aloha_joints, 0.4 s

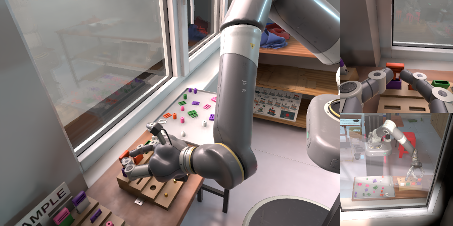R joints -14 47 47 120 86 -99 82, 588 358 116, 94 -4 -35, -4 -100 -1, 10, tips 0 -17 176, 30 110 167, 0 16 178, -30 114 166. Torso joints 731. Camera 271 692 552, 40 -72 -56, -90 -44 -8
[-0.247, 0.815, 0.820, 2.095, 1.497, -1.724, 1.432, 0.07, 0.000, -0.017, 0.176, 0.030, 0.110, 0.167, 0.000, 0.016, 0.178, -0.030, 0.114, 0.166, 0.731]

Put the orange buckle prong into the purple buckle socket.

[-0.250, 0.820, 0.814, 2.095, 1.493, -1.727, 1.438, 0.00, 0.000, -0.015, 0.174, 0.030, 0.110, 0.167, 0.000, 0.012, 0.177, -0.030, 0.113, 0.166, 0.731]
